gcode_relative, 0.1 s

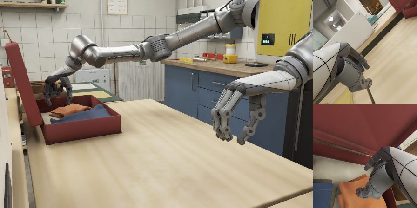R 814 -388 66, -1 0 -100, 93 -36 -1, 33, tips 13 18 134, 16 87 136, 7 47 80, -11 43 71. L 533 312 123, 34 2 -94, -93 18 -33, 26, tips 15 -30 134, 25 -72 135, 6 -72 135, -11 -72 132. Base. Camera 867 747 311, -36 -90 -23, -93 37 -1

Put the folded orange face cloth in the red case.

T1 G91 G1 X0.3 Y-0.1 Z-0.7 A0.0 B-0.4 C-3.3 S22.6
T1 M100 (index) 0.0 -3.4 0.0
